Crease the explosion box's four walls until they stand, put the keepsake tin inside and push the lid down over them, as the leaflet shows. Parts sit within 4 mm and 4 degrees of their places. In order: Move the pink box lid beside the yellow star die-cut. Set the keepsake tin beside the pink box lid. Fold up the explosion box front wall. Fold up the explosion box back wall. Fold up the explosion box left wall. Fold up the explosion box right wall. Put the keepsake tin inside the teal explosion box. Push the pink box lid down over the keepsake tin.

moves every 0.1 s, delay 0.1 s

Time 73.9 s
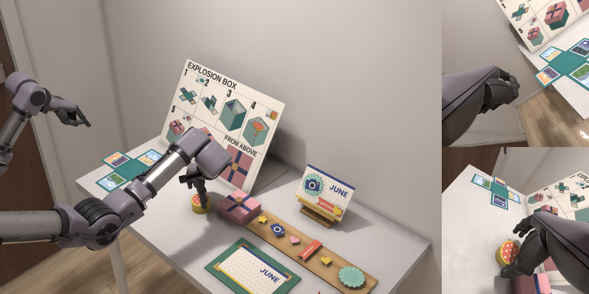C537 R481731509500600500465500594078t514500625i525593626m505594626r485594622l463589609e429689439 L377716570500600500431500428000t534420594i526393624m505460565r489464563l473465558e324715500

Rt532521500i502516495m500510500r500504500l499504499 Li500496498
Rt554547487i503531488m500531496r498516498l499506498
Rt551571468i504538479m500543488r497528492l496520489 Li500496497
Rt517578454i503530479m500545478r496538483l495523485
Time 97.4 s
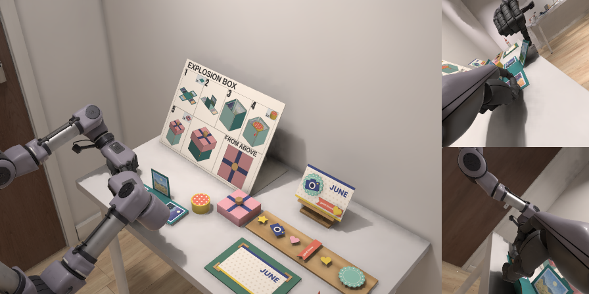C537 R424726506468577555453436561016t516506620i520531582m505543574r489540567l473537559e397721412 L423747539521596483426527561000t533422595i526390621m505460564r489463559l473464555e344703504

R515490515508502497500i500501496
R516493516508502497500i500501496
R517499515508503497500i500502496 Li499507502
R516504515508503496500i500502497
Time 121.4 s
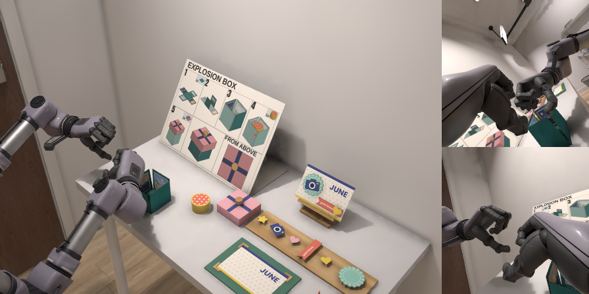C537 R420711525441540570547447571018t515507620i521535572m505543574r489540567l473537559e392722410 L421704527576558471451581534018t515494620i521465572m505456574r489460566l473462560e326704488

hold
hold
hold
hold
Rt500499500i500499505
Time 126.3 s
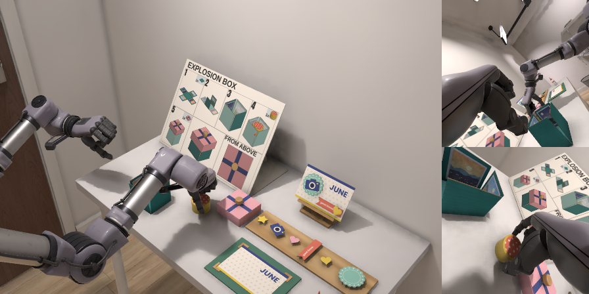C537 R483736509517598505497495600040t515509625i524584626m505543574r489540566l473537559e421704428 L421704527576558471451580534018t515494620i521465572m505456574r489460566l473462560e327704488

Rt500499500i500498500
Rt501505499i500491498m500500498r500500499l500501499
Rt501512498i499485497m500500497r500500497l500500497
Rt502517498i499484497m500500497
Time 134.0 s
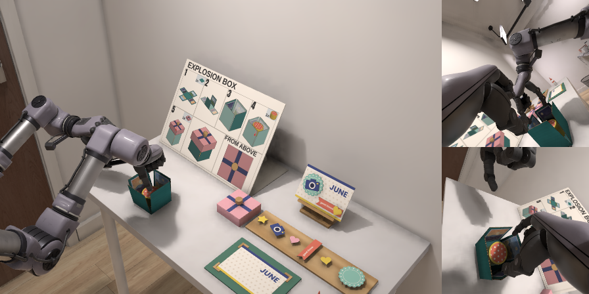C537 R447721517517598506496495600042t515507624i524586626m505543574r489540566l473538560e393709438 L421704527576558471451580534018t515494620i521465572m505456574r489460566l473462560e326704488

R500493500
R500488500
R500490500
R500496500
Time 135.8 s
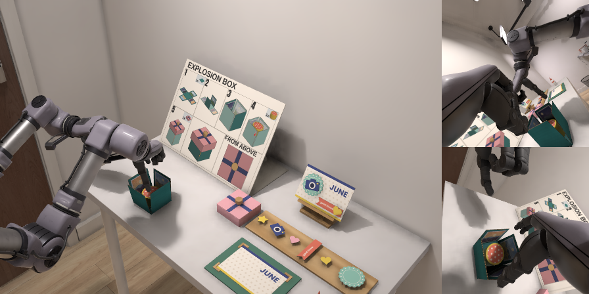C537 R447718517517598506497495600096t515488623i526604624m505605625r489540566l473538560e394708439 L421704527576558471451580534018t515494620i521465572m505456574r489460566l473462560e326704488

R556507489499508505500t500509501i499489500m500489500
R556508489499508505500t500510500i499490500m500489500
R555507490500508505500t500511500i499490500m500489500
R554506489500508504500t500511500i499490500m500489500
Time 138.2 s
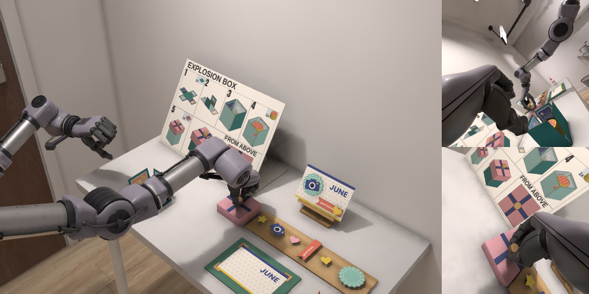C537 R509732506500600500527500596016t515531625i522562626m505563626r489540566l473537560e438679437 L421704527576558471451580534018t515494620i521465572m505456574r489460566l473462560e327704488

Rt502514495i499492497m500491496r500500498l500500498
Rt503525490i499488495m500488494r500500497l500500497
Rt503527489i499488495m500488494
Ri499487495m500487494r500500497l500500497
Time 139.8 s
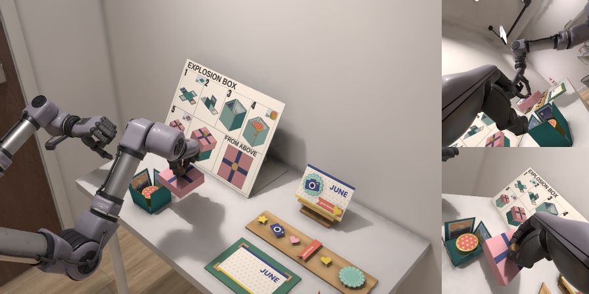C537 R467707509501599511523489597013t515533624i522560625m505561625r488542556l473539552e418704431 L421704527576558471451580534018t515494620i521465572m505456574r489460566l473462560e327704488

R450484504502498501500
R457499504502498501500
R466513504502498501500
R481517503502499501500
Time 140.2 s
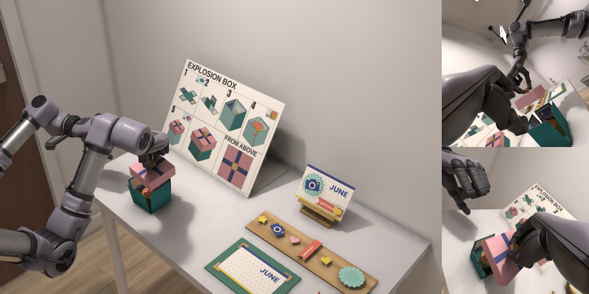C537 R448704511500599515521486597013t515533624i522560625m505561625r488543556l472540551e402708436 L421704527576558471451580534018t515494620i521465572m505456574r489460566l473462560e327704488

R493512501
R500506501
hold
hold
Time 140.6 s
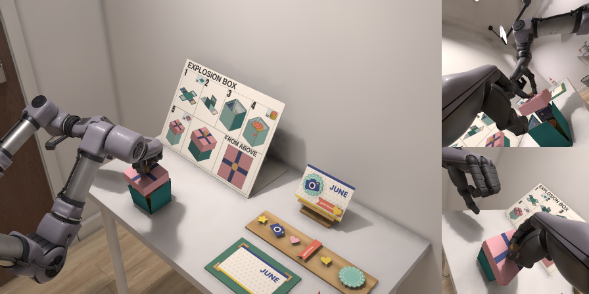C537 R444708512499599516521484597013t515533624i522560625m505561625r488543556l472540551e395711435 L421704527576558471451580534018t515494620i521465572m505456574r489460566l473462560e327704488

hold
R499505501500497498500
R498510502500496497500
R498511502500497497500
R500509502
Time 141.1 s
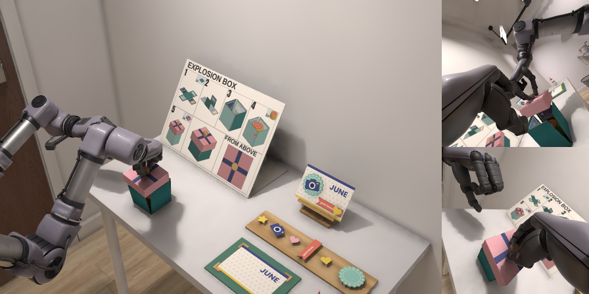C537 R444710512501599516517484597013t515533624i522560625m505561625r488543556l472540551e395712434 L421704527576558471451580534018t515494620i521465572m505456574r489460566l473462560e327704488

R503505507
R505502513
R503499513498500500500
R501497510496500500500
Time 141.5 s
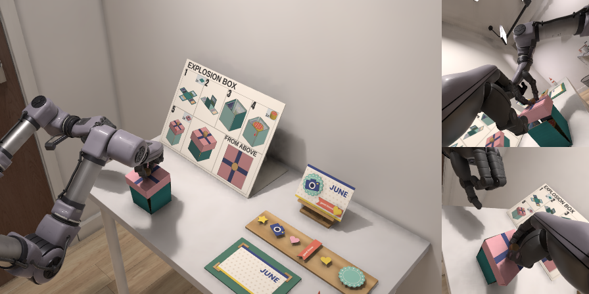C537 R445713515502599516516484597013t515533624i522560625m505561625r488543556l472540551e394711435 L421704527576558471451580534018t515494620i521465572m505456574r489460566l473462560e327704488

R499497511491500500500
R498496515487500499500
R497496517486500499500
R496498515487500499500
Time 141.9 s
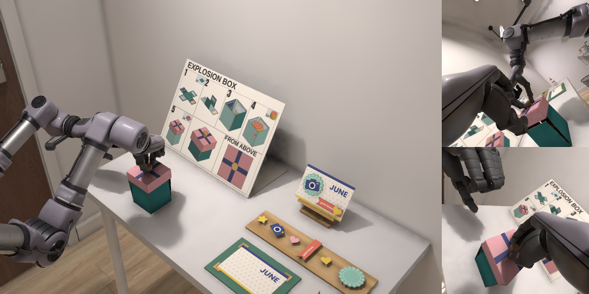C537 R445712519502600507516493598013t515533624i522560625m505561625r488543556l472540551e395705444 L421704527576558471451580534018t515494620i521465572m505456574r489460566l473462560e327704488

R497502510489500499500
R499504504491500499500
R502503494494500499500
R504501485
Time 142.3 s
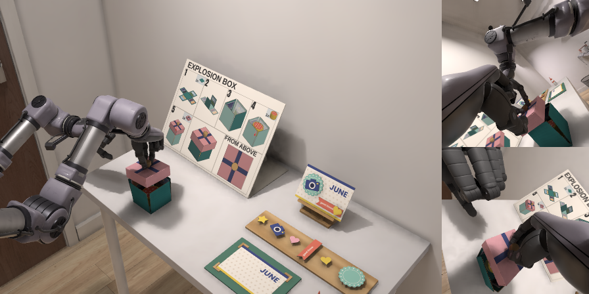C537 R444712523503599487516512598012t515533624i522560625m505561625r488543556l472540551e394697452 L421704527576558471451580534018t515494620i521465572m505456574r489460566l473462560e327704488

R504501485501500500500
R502501491503500500500
R501502495505500501500
R501505496508500501500
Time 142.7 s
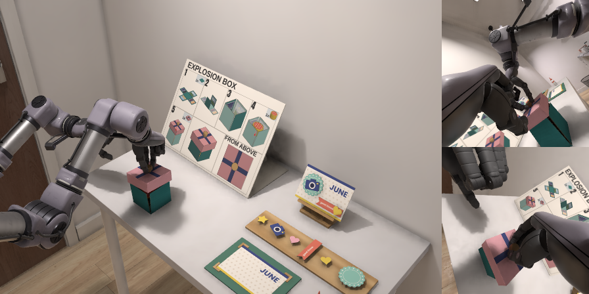C537 R445713518504599487516512598012t515533624i522560625m505561625r488543556l472540551e395700449 L421704527576558471451580534018t515494620i521465572m505456574r489460566l473462560e326704488

R501507496509500501500
R499509496508500500500
R499510499505500500500
R500512501
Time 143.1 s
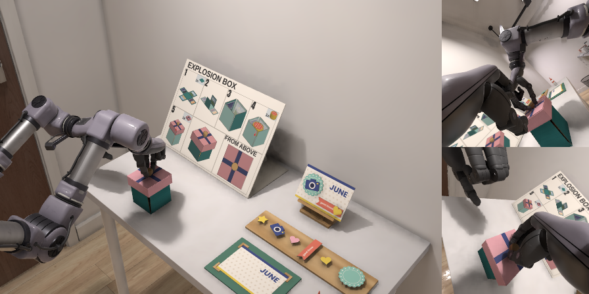C537 R445715517503600499516501599012t515533624i522560625m505561625r488543556l472540551e394705443 L421704527576558471451580534018t515494620i521465572m505456574r489460566l473462560e326704488

R500512502
R500510501
R500507500i499488496m500485493l500501500
R500504500
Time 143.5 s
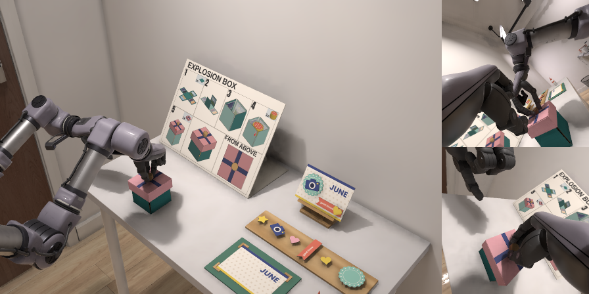C537 R445720518503600500516499599012t515533624i522559625m505561625r488543556l472540551e393707441 L421704527576558471451580534018t515494620i521465572m505456574r489460566l473462560e327704488

R500503500500500500500
hold
hold
R499501499t501513496i500494498m500492497
R499500499t500499500i500499500m500499500
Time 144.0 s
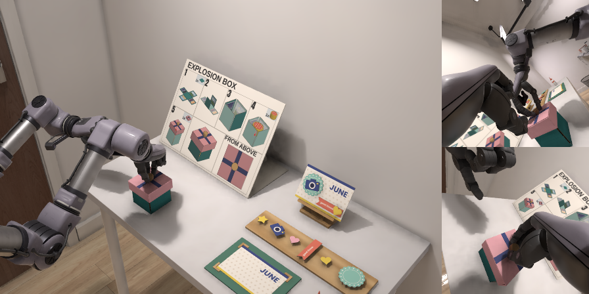C537 R445720518503600501516499599012t515533624i522559625m505561625r488543556l472540551e393707441 L421704527576558471451580534018t515494620i521465572m505456574r489460566l473462560e326704488

Ri500501500m500501500
R500500500
R500498500t500500499i500501500m500501500
R500494499501500500500i500501500m500501500
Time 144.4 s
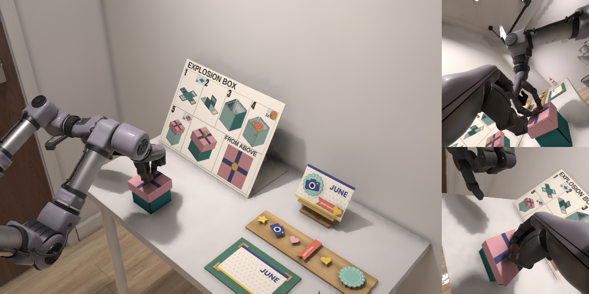C537 R445720518503600500516499599017t515530624i522561625m505562626r488543556l472540551e393707441 L421704527576558471451580534018t515494620i521465572m505456574r489460566l473462560e327704488

R499480495504500499500t500496500i501505500m500505500
R497467488509500499500t500491500i501510500m500510499r500498505l500498504
R496471481513500498500t500489500i501512500m500511499r500499505l500499504
R497481476516499497500t500489501i501512500m500511500r500500506l500499504
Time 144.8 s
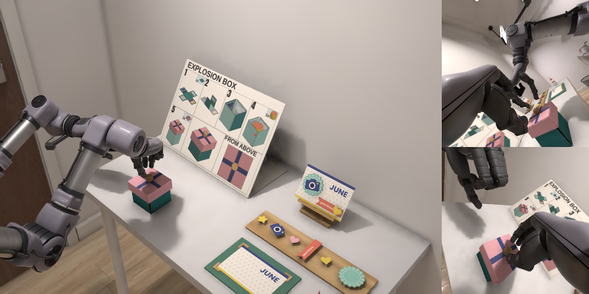C537 R444710515504599510516490598030t515524624i522568625m505570625r488541558l472539553e393708440 L421704527576558471451580534018t515494620i521465572m505456574r489460566l473462560e327704488

R497489474518499497500t500492500i501509500m500508500r500499506l500499504
R497491474518499498500t500495500l500499504
R496492474518499498500t500498500m500502500r500499503l500499503
R496492475518499498500
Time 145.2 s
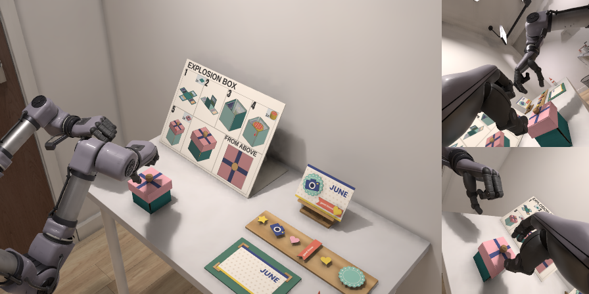C537 R443705505508594534514465593049t515515624i523579625m505579625r489540565l473538558e393717425 L421704527576558471451580534018t515494620i521465572m505456574r489460566l473462560e327704488

R497495484512500498500r500500501
R499498494
hold
hold
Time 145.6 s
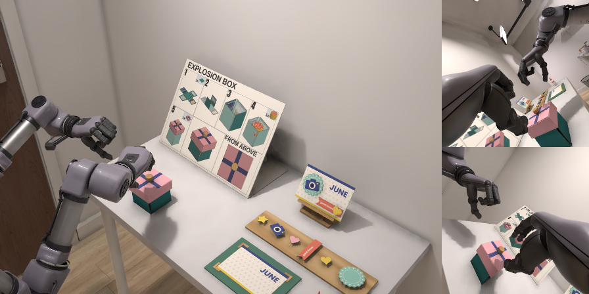C537 R442703500510588547513452587050t515514624i523579625m505580625r489540566l473538559e393722410 L421704527576558471451580534018t515494620i521465572m505456574r489460566l473462560e327704488

hold
hold
hold
hold
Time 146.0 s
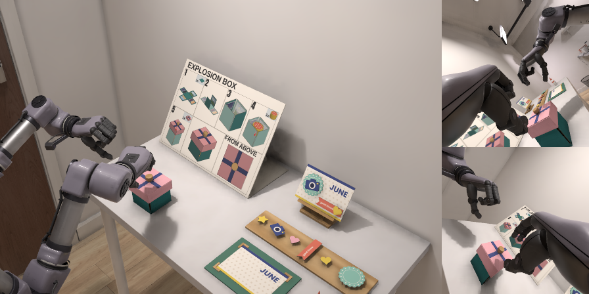C537 R442703500510588547513452587050t515514624i523579625m505580625r489540566l473538559e393722410 L421704527576558471451580534018t515494620i521465572m505456574r489460566l473462560e326704488

hold
hold
hold
hold
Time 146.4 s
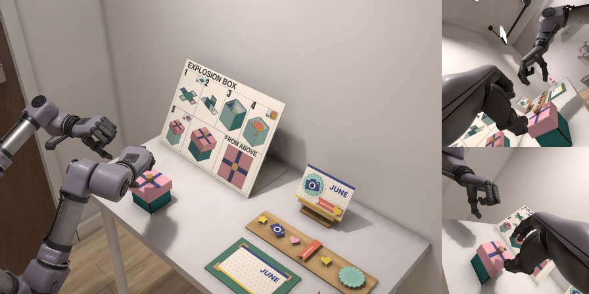C537 R442703500510588547513452587050t515514624i523579625m505580625r489540566l473538559e393722410 L421704527576558471451580534018t515494620i521465572m505456574r489460566l473462560e326704488

hold
hold
hold
hold
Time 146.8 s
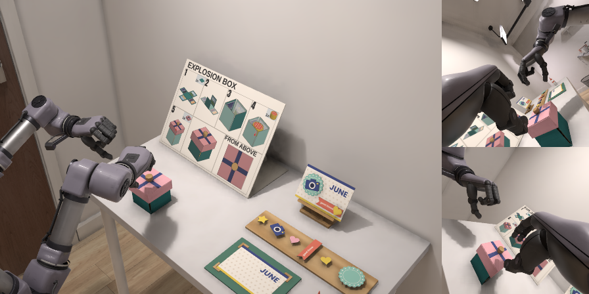C537 R442703500510588547513452587050t515514624i523579625m505580625r489540566l473538559e393722410 L421704527576558471451580534018t515494620i521465572m505456574r489460566l473462559e326704488

done
